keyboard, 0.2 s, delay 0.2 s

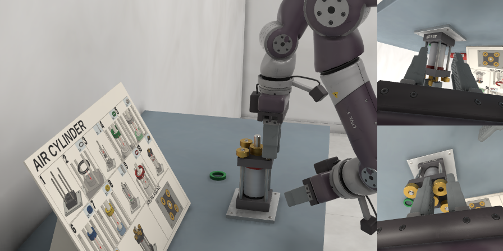R 170 485 1170, -1 100 0, -27 -1 -96, 24. L 222 545 1084, -44 57 69, -85 0 -53, 42. Base. Camera 633, 0 35 94, 100 -1 0

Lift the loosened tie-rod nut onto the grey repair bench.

R> d7 r36 w9 e7 x24
